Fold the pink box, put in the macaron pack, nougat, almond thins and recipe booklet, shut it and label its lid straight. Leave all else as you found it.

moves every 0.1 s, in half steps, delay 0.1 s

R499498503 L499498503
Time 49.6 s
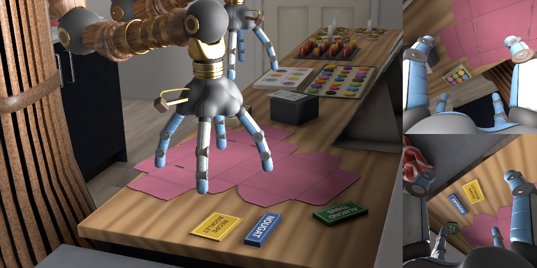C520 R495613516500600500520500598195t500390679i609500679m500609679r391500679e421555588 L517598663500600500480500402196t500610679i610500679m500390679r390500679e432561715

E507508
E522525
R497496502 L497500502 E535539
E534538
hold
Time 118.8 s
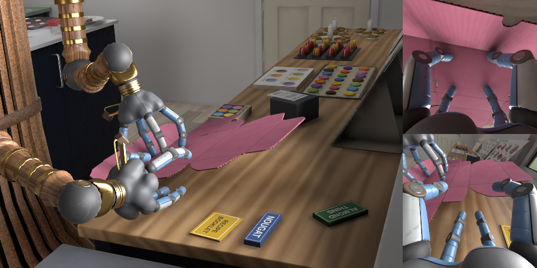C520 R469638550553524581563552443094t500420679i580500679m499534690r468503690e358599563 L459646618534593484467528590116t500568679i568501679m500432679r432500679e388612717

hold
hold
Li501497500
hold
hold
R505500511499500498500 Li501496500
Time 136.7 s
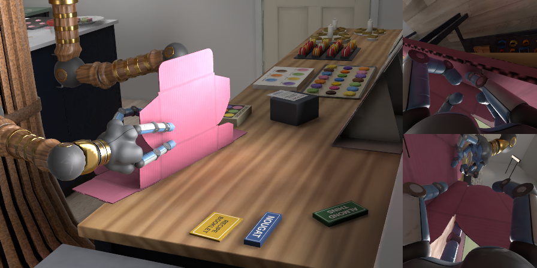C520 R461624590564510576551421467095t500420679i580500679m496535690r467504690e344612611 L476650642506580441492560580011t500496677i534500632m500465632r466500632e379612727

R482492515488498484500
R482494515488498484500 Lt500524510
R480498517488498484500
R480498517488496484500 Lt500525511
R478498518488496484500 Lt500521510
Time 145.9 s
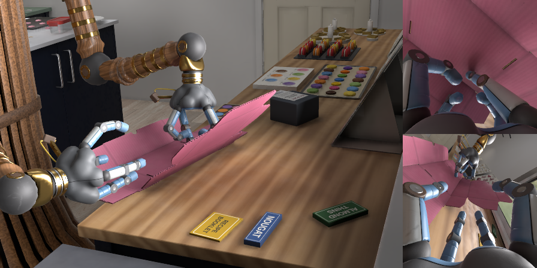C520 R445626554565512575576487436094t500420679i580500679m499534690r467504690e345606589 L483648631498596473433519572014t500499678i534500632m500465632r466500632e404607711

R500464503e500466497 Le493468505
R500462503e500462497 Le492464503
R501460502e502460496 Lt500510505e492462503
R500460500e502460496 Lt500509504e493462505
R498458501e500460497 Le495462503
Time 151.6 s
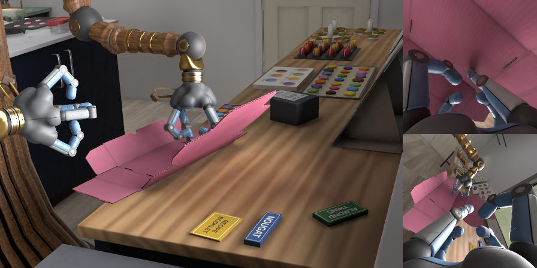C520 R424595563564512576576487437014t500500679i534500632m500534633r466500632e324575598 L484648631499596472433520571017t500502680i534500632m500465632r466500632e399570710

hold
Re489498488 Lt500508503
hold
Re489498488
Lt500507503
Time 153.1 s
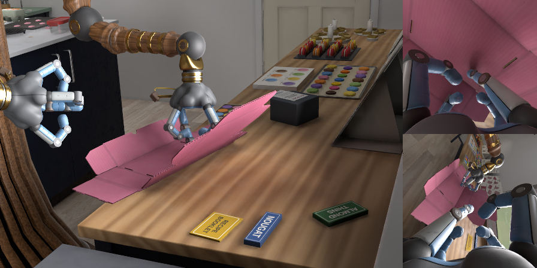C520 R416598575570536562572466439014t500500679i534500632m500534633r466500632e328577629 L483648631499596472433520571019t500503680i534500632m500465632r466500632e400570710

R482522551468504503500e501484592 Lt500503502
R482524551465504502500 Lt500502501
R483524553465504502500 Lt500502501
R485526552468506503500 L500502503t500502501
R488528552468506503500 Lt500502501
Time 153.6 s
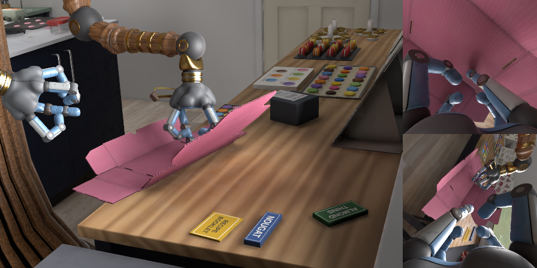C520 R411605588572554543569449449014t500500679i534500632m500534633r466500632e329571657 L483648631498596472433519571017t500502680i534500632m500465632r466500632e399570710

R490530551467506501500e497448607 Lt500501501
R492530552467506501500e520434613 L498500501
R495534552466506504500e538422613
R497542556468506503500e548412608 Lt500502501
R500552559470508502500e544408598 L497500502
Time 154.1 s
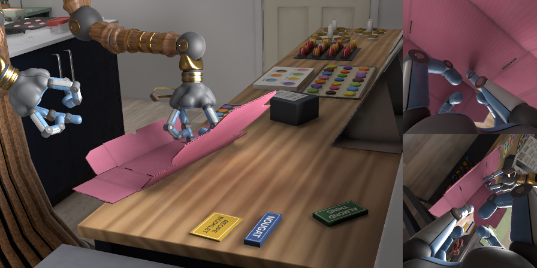C520 R409614602573565520568436464014t500500679i534500632m500534633r466500632e331555687 L483648631498596472433519571016t500501680i534500632m500465632r466500632e400570710

R501562560470508502500e532410585
R504570561467506501500e527416569 L498498501t500503501
R506572561467508501500e525426556
R510564559472512502500e528432547
R515550556478516503500 Lt500501500
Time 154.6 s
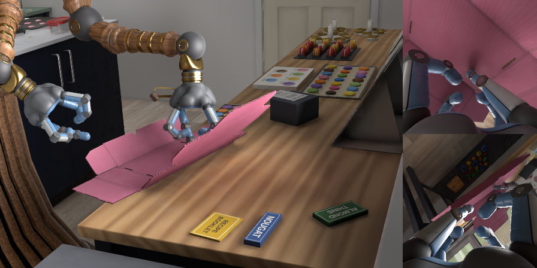C520 R410632617573568496566428481014t500500679i534500632m500534633r466500632e340532709 L483648631498596472433519571017t500502680i534500632m500465632r466500632e399570710

R534538545487522502500 L500500500
R553530531496526501500e514474512 Lt500499499
R556522517501524502500e519484503 L500498500
R546514510501520502500e514494500
R527506503 Lt500499500
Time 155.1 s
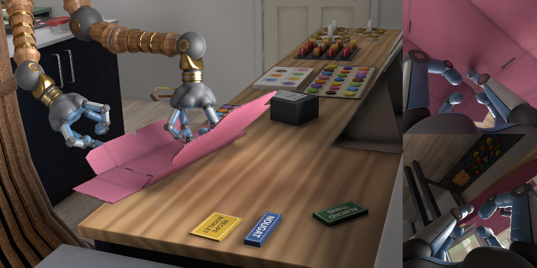C520 R420642627569568475564427477014t500500679i534500632m500534633r466500632e342523714 L483648632498596472433519571016t500501679i534500632m500465632r466500632e400569710

R508500501
hold
hold
hold
hold
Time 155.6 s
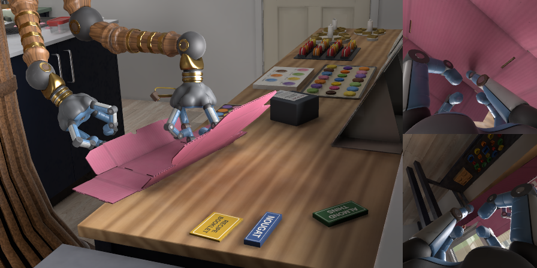C520 R424643628567568472563427474014t500500679i534500632m500534633r466500632e343523714 L483648632498596472433519571016t500500679i534500632m500465632r466500632e399570711

R498500497 L498498497
R497500495
L496498498
R496500498
hold
hold
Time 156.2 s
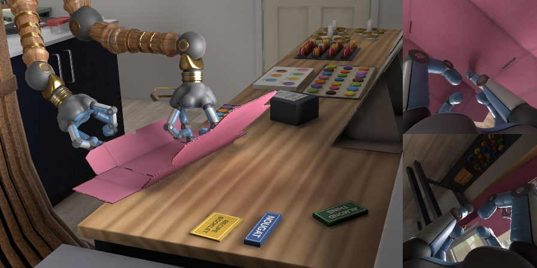C520 R424644627567568472563427474014t500500679i534500632m500534633r466500632e343523714 L483648631498596472433519571015t500500679i534500632m500465632r466500632e399570710

R500494500500502500500e496500501
R500490497
R503488493
R505486489
R506488484499496498500e498510494
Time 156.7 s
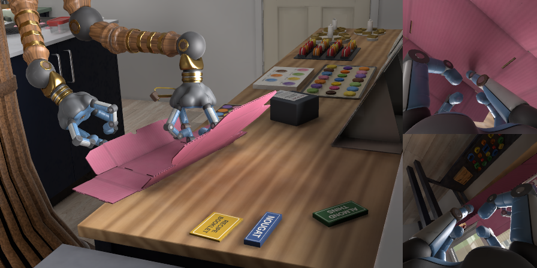C520 R424642626567568472563427473014t500500679i534500632m500534633r466500632e343522714 L483648631498596472433519571015t500500679i534500632m500465632r466500632e399570710

R504492478499492498500e486526488
R502494474500490500500e489532484
R503496473502488499500
R503496473502488499500
R504498475500490500500
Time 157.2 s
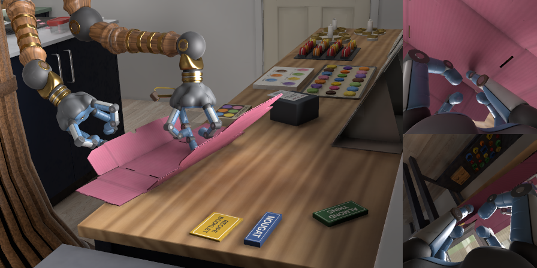C520 R426640620570568477565427479015t500500679i534500632m500534633r466500632e341528711 L483648631498596472433519571015t500500679i534500632m500465632r466500632e399570710

R504498475500490500500e491532477
R506498477500488500500
R506498477500488500500
R506498477499488498500
R506498477502488499500
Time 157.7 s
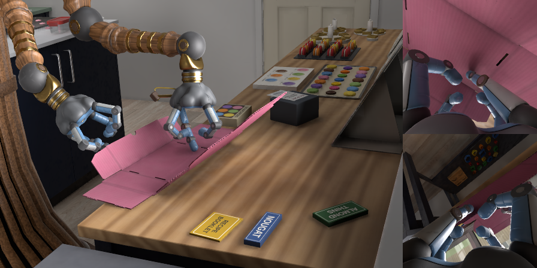C520 R428640614571568485567427486015t500499679i534500632m500534633r466500632e340536705 L483648631498596472433519571015t500500679i534500632m500465632r466500632e399570710

R504498478502490499500t500501500
R502498482500492500500
R500498490500494500500
R498498494
Lt500501500
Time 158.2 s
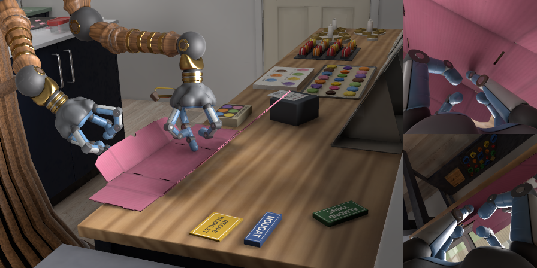C520 R430639610572568490568427491014t500500679i534500632m500534633r466500632e339542700 L483648631498596472433519571015t500500679i534500632m500465632r466500632e399570710

hold
hold
Lt500501501
hold
hold
L503498498
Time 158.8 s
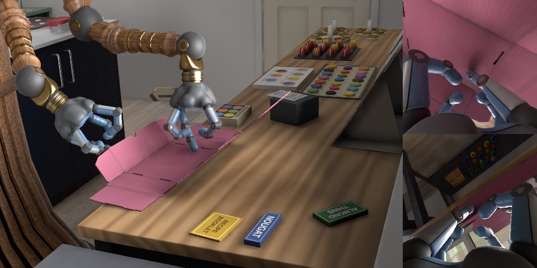C520 R430639610572568490568427491014t500500679i534500632m500534633r466500632e339543700 L483648631498596472433519571015t500500679i534500632m500465632r466500632e399570710

L508498497
L509498496
L508498494
L507502495
L503506498
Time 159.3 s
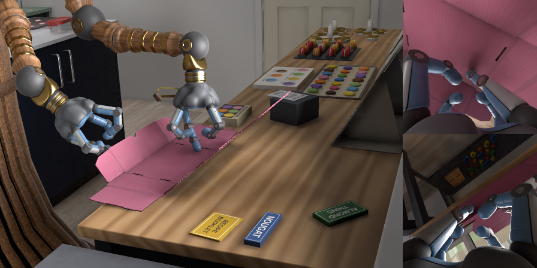C520 R430639610572568490568427491014t500500679i534500632m500534633r466500632e339543700 L486648630498596472433519571015t500500679i534500632m500465632r466500632e402569709

L500508497
L499510498t500501500
hold
Lt500503502
L499506498t500504502
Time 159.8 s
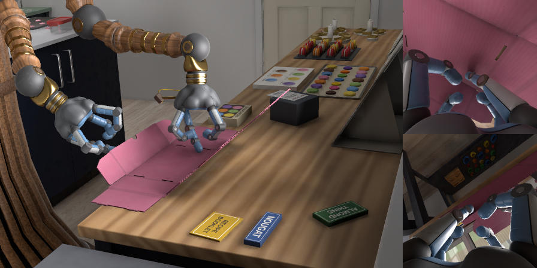C520 R429639610573568490568427491014t500500679i534500632m500534633r466500632e339543700 L486649630498596472433520571012t500497677i534500632m500465632r466500632e403568709

Lt500505503
R500500500 Lt500506503
R503498505
R507498510500502500500 Lt500507504
R509500513500506500500 Lt500507504
R512500514500506500500
R517496510500504500500 Lt500508504
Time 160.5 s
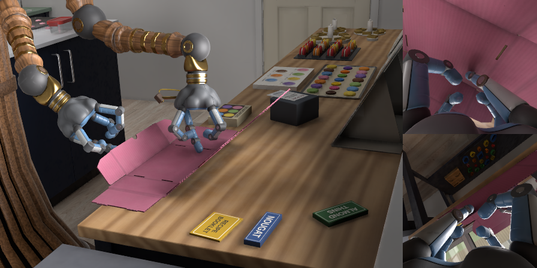C520 R431640612572568489567427490014t500500679i534500632m500534633r466500632e340541701 L486649630499596472433520571013t500498677i534500632m500465632r466500632e403568709

R519492503e519488503
R522488500500502500500t500499500 Lt500509504
R523486498
R524488496501500502500t500500499 Lt500509505
R524490493 Lt500507504
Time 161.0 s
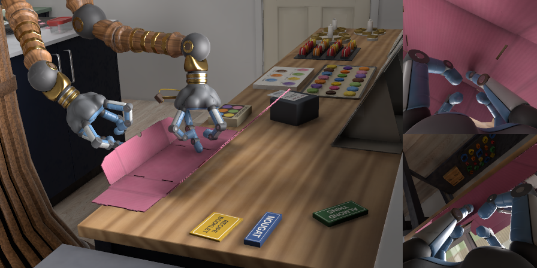C520 R437637613572568487567427488016t500498679i534500632m500534633r466500632e344538702 L487649630499596472433520571014t500499677i534500632m500465632r466500632e403568708

R524494493501500504500t500502499
R526494492501500504500e523502491 Lt500509505
R525498490501498504500e512512486
R524502488501498504500t500503499e511516480
R522504487501498504500
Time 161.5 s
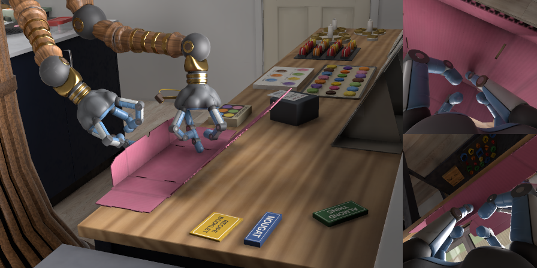C520 R444636611569571488570430488015t500499679i534500632m500534633r466500632e349539700 L487649630499596472433520571013t500498678i534500632m500465632r466500632e403568708

R522506487502496506500 Lt500509504
R521508488503496508500
R520512486501498509500e522514475 Lt500511505
R519514489501498509500e512520475 Lt500513506
R514512492501496509500e510518476 Lt500514507
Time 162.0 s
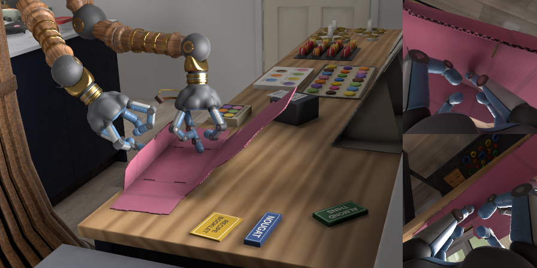C520 R450639607564576491575435489013t500501678i534500632m500534633r466500632e355541695 L487649630499596472433520571012t500497677i534500632m500465632r466500632e403568709

R510510493502496506500e505516479
R507508493501498504500t500499500e501516480 Lt500512506
R504506495 Lt500512506
Rt500498501 Lt500513506
hold
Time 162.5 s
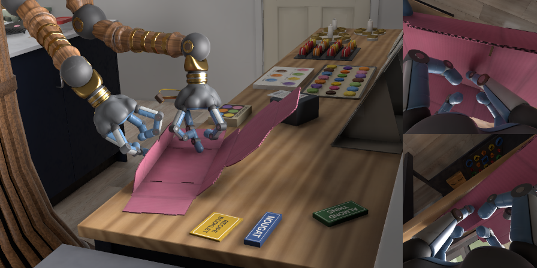C520 R453641606560580493579440490012t500502678i534500632m500534633r466500632e355545690 L487648630499596472433520571014t500499678i534500632m500465632r466500632e403568709

Lt500513507
Rt500498502 Lt500511506
Rt500497502 Lt500512506
L492510503t500513506
Rt500500499
Rt500497501 Lt500514507
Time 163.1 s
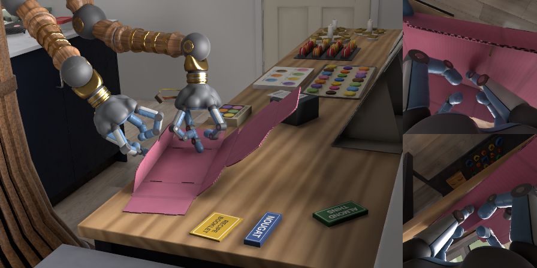C520 R453641606560580493579440490013t500501679i534500632m500534633r466500632e355545690 L487648630499596472433520571014t500499678i534500632m500465632r466500632e403568709

hold
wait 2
Lt500515507
Lt500516507
Lt500517507
hold
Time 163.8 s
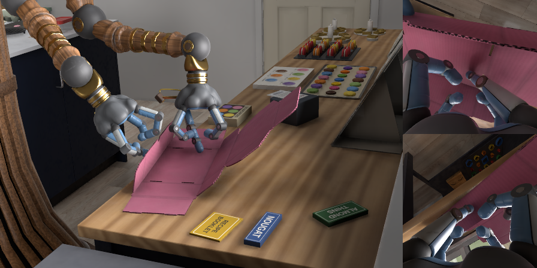C520 R453641606560580493579440490014t500500679i534500632m500534633r466500632e355545690 L487648630499596472433520571014t500499679i534500632m500465632r466500632e403568709

Lt500516507
R495496503500502497500 Lt500515507
R489490505499502496500 Lt500514507
R484486509499502491500t500499501
R478484510498504490500
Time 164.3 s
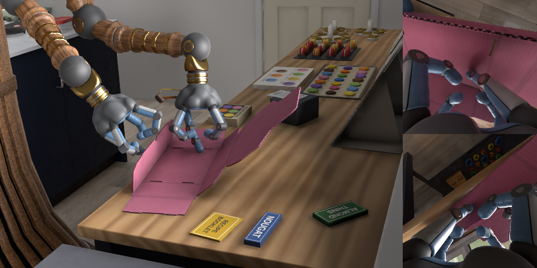C520 R452640606561579492578438489017t500497680i534500632m500534633r466500632e354545691 L487648629499596472433520571015t500500678i534500632m500465632r466500632e403568709

R472486512498504490500t500503499
R470488513500502490500
R469490515499502491500e464498515
R466492514498500494500t500503498
R467496516498500494500
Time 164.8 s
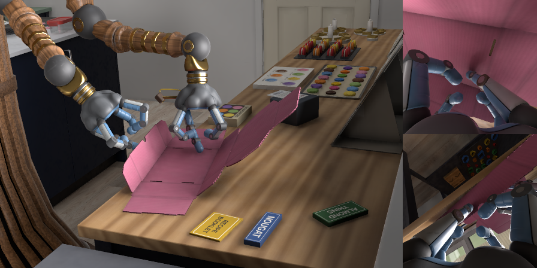C520 R445636610568573489572431488016t500498680i534500632m500534633r466500632e343544696 L487648630499596472433520571015t500500678i534500632m500465632r466500632e403568709

R468500513498500494500e469498512
R468504513501500494500e489490515
R468506513e503482518
R470510513499500498500e511478516
R476514514498500497500e516480513
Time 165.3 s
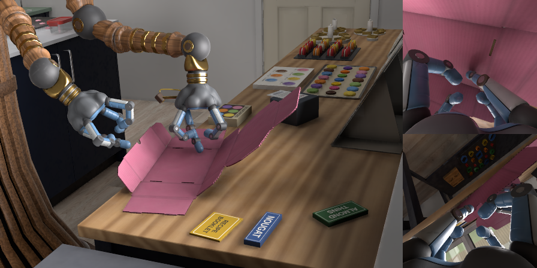C520 R436637614571570489569428489014t500500679i534500632m500534633r466500632e336542701 L487648630499596472433520571015t500500678i534500632m500465632r466500632e403568709

R482514510e516488509
R485510506e513492505 Lt500514506
R490506502502500499500
R496502501
Lt500512506
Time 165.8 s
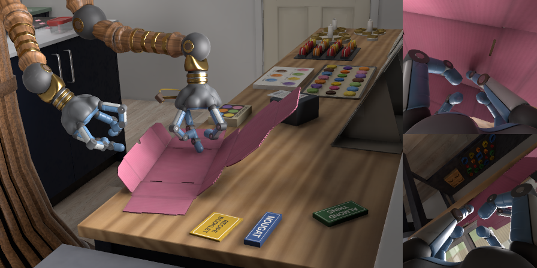C520 R432640616572568488567427489014t500500679i534500632m500534633r466500632e338539703 L487648630499596472433520571015t500500678i534500632m500465632r466500632e403568709

Lt500511506
L492510503
L492516503t500511506
L494520502t500512506
L494522502t500514507
L496522501
L496522501
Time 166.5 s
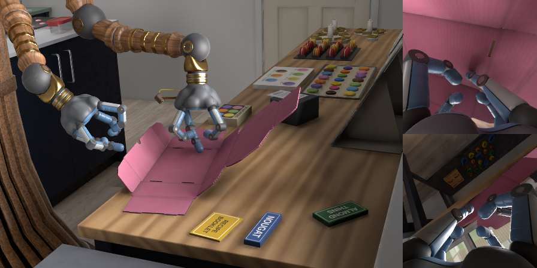C520 R432640617572568489567427489014t500500679i534500632m500534633r466500632e339539703 L487649630499596472433520571013t500497677i534500632m500465632r466500632e403568709

L496524501t500516508
Lt500517508
hold
Lt500519509
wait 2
R502500496500496500500 Lt500519509
R509500491500494500500e508508490 Lt500520509
R515500490500492500500
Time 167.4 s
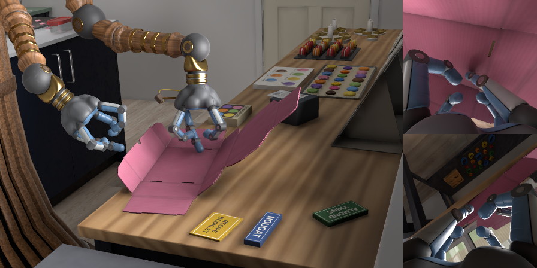C520 R432640616573568489567427490014t500500679i534500632m500534633r466500632e339540703 L487649630499596472433520571012t500497677i534500632m500465632r466500632e403568709

R519498489500490500500
R521498485500488500500 Lt500519509
R522498482500486500500
R523500484500486500500e508526470
R520502486500486500500
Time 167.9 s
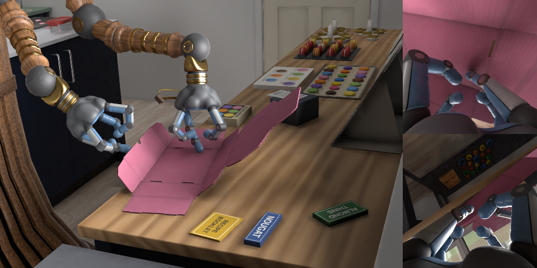C520 R438640613573568496568427497014t500500679i534500632m500534633r466500632e340545696 L487649630499596472433520571013t500498677i534500632m500465632r466500632e403568708

R522500487500486500500
R524500488500486500500 Lt500518509
R522496490500490500500e510516476
R520492491 Lt500517509
R521488492 Lt500518509
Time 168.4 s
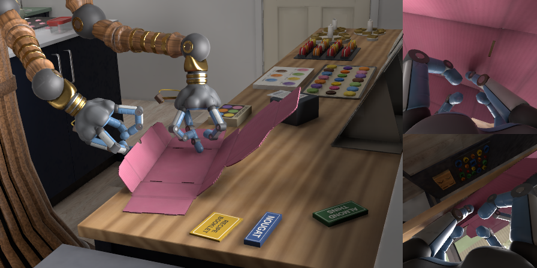C520 R444640610573568505568427506014t500500679i534500632m500534633r466500632e342552688 L487649630499596472433520571013t500498677i534500632m500465632r466500632e403568708

R521486492 Lt500519509
R523488494501500502500 Lt500519508
R524492496500500503500e523498494
R525494494498500504500 L496524501t500520509
R524496496499500506500 Lt500519509
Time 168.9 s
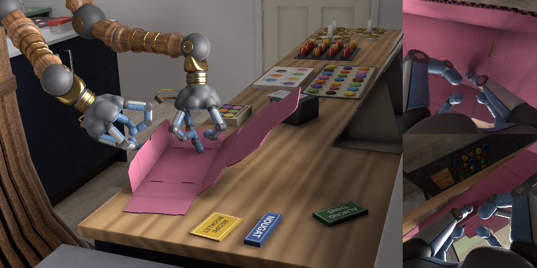C520 R450637609572570506569428506016t500498680i534500632m500534633r466500632e346552686 L487649630499596472433520571013t500497677i534500632m500465632r466500632e403568708

R524500496501500504500t500503498
R527504493501500504500t500504498 Lt500520509
R528506495501500504500
R525508497499500506500t500504498e525498490 Lt500519509
R523512498499500506500
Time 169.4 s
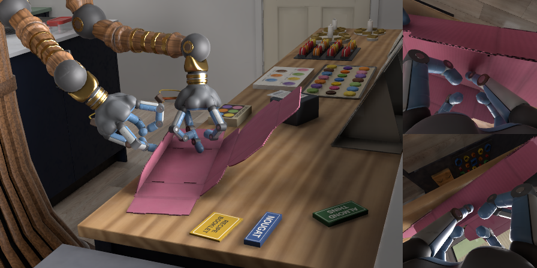C520 R457637607568573505573432506015t500499679i534500632m500534633r466500632e352552683 L487649630499596472433520571013t500498677i534500632m500465632r466500632e403568708

R525512497499500506500 Lt500518509
R524514496 Lt500517509
R518514495500500503500e505512479 L494524502
R514512495499500506500e497516478 Lt500519509
R512512499t500498501 Lt500520509
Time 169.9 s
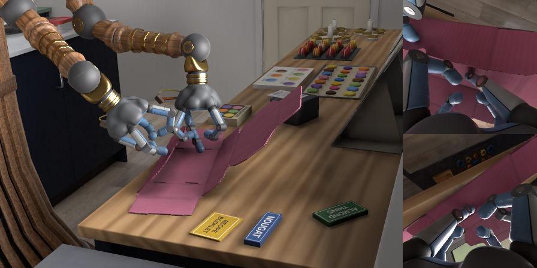C520 R463641606564577505576436506011t500503677i534500632m500534633r466500632e356553680 L487649630499596472433521571011t500495676i534500632m500465632r466500632e403568708

R508510501t500496502e495510486 L491524501
Rt500494503 L491524501t500523511
Rt500494504 L491524501t500522511i501500500
Rt500494504 L491526501t500523511
Rt500493504
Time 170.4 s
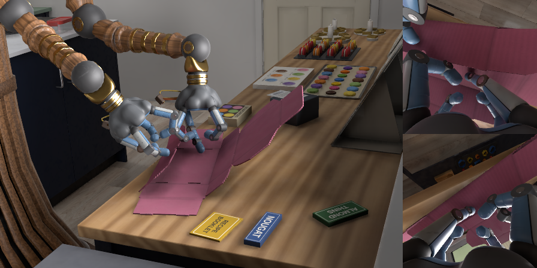C520 R463642605563578504577437507009t500505676i534500632m500534633r466500632e355555677 L487649630500596471433521571011t500495676i534500632m500465632r466500632e403568708

Rt500491505 Lt500524511
Rt500490506 Lt500525511
Rt500489506 Lt500526512
Rt500490505
R504508502t500485507 Lt500526512
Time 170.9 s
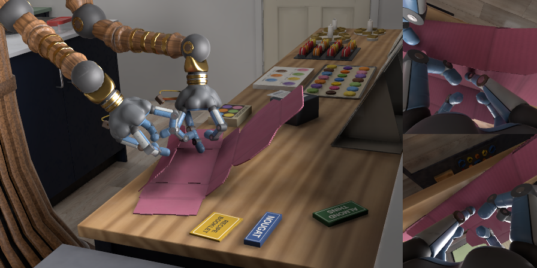C520 R464641605563577504577437507009t500505677i534500632m500534633r466500632e355555677 L487649630500596471433521571011t500496676i534500632m500465632r466500632e403568708

Rt500488506 Lt500527512
Rt500487507
Rt500486507
hold
hold
